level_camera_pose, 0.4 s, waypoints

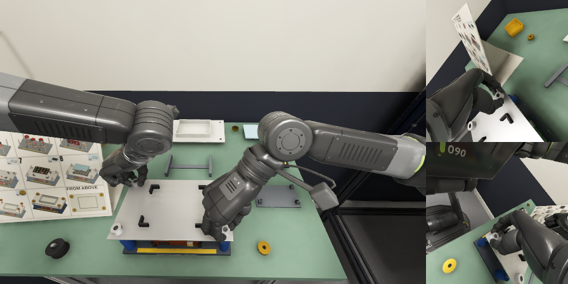R 26 374 152, -2 100 -3, -87 -3 -49, 10, tips 16 34 124, 25 59 125, 6 60 125, -10 43 56, -22 42 51. L -200 374 271, -1 100 -4, 96 0 -27, 10, tips 14 -32 124, 24 -56 125, 6 -58 124, -10 -43 56, -22 -42 51. Base. Head 1 35. Camera 491, 0 66 75, 100 0 0
R506593288498600497413497451010t500500500i500500500m500500500r500500500l500500500 L450593318499600496596500473010t500500500i500500500m500500500r500500500l500500500 B500500500 E500500

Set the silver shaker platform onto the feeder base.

R507595288499600497413497451000t501521492i497488495m500489495r500499500 L450595318499600496596500473000t503479492i499507497m500510495l501500500
